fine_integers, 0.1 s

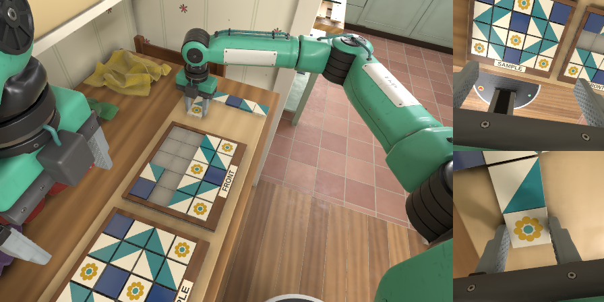R 591 -569 868, 0 0 -100, -100 8 0, 45. L 577 -82 1154, 0 0 -100, 0 -100 0, 110. Base. Camera 399 15 1435, 8 -62 -78, -96 -25 9
59122,-56927,86796,-21273,23093,41,4517,57653,-8189,115414,-31397,-7,32,11000,0,0,0

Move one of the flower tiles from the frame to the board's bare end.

59120,-56974,86670,-21272,23092,62,5917,57644,-8215,115423,-31402,-5,23,11000,1,7,0
